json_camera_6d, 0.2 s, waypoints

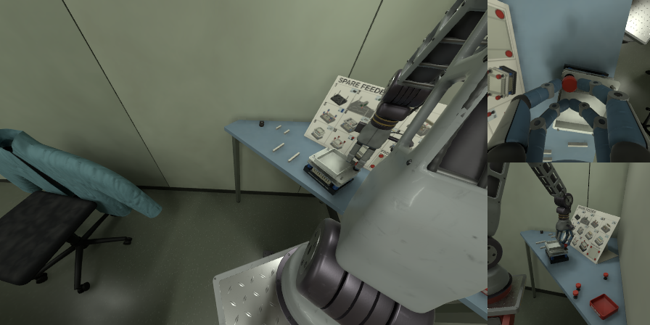R 398 -7 578, 0 69 72, -71 51 -49, 20, tips 19 -16 146, 18 20 146, -18 6 146, -18 -5 147. Base. Camera 527, 0 -69 -73
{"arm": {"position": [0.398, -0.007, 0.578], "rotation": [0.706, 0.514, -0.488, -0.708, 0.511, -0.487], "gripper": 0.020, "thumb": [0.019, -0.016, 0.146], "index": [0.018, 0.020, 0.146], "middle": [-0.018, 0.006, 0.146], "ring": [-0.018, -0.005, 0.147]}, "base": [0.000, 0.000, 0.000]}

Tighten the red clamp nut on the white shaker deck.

{"arm": {"position": [0.401, -0.008, 0.580], "rotation": [0.554, 0.604, -0.573, -0.832, 0.401, -0.382], "gripper": 0.003, "thumb": [0.019, 0.006, 0.135], "index": [0.018, -0.011, 0.131], "middle": [-0.018, -0.024, 0.126], "ring": [-0.018, 0.026, 0.125]}, "base": [0.000, 0.000, 0.000]}
